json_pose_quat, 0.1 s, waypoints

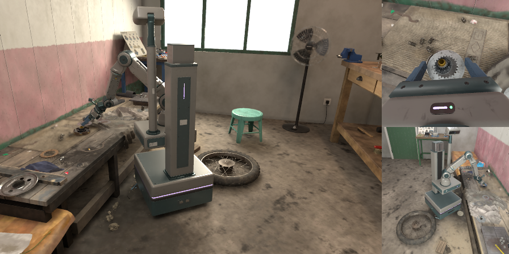R 355 529 85, 18 74 -64, 97 -23 1, 97. Base. Camera -1602 586 750, 85 -39 -35, -40 -91 3
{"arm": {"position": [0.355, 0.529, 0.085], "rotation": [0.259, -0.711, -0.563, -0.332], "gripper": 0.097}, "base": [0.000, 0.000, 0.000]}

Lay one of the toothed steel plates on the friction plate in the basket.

{"arm": {"position": [0.347, 0.540, 0.075], "rotation": [0.261, -0.709, -0.566, -0.331], "gripper": 0.086}, "base": [0.001, 0.000, 0.000]}
